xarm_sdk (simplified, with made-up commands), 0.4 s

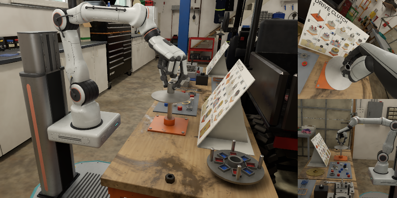R 523 -96 183, 1 -1 -100, 96 -26 1, 19, tips 21 44 176, 34 83 178, 9 85 178, -14 61 80, -31 59 72. Base. Camera 647 -954 419, -23 91 -33, 97 25 1
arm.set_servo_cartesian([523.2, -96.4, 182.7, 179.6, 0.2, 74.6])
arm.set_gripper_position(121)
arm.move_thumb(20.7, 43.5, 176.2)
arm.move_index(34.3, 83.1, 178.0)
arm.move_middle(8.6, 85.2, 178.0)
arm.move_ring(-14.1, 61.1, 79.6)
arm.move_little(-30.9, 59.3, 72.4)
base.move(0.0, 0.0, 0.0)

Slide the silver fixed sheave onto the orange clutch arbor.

arm.set_servo_cartesian([522.7, -96.6, 173.7, 179.6, 0.2, 74.6])
arm.set_gripper_position(30)
arm.move_thumb(24.4, 75.4, 165.2)
arm.move_index(30.8, 67.7, 171.7)
arm.move_middle(8.2, 68.9, 170.7)
arm.move_ring(-14.3, 61.5, 79.3)
arm.move_little(-30.3, 59.1, 72.8)
base.move(0.1, 0.1, 0.0)
